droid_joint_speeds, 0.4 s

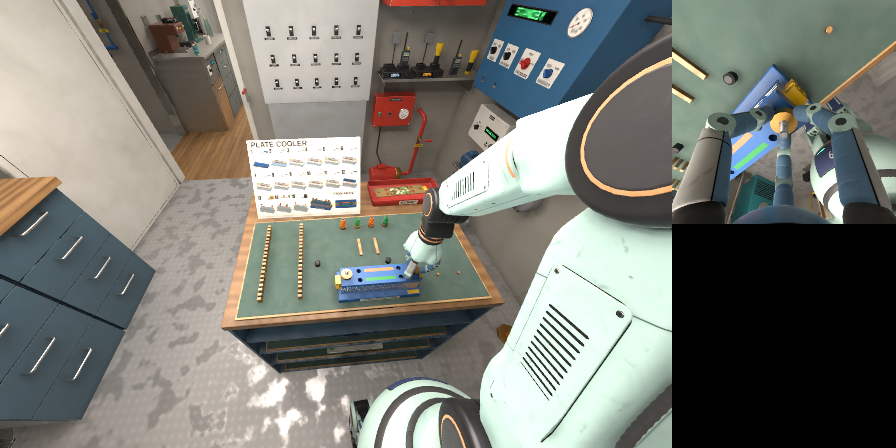R joints 8 13 129 1 34 158, 360 -48 107, 0 0 -100, -97 -24 0, 25, tips 0 -21 146, 18 10 146, -18 10 146. Torso joints 321. Base. Head -5 49. Camera 46 204 680, 66 -5 -75, -8 -100 0

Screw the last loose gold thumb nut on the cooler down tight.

[-0.01, -0.01, 0.01, -0.01, -0.02, 0.15, 0.92, 0.000, 0.000, 0.000, 0.000, 0.000, 0.000, 0.000, 0.000, 0.000, 0.000, 0.000, 0.000, 0.000, 0.00, 0.00]
